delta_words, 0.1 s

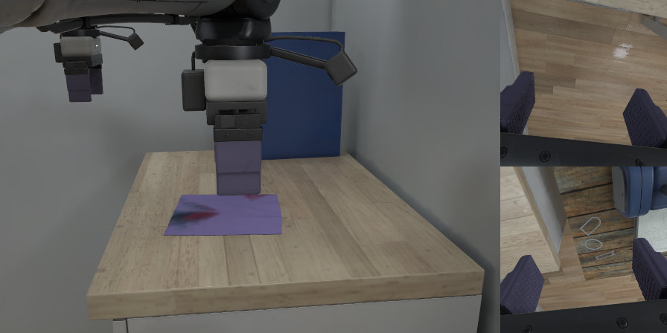R -16 132 456, 0 100 0, 9 0 -100, 94. L -319 120 935, 0 100 0, 9 0 -100, 94. Base. Camera 434, 0 28 96, 100 1 0

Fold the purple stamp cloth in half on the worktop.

hold
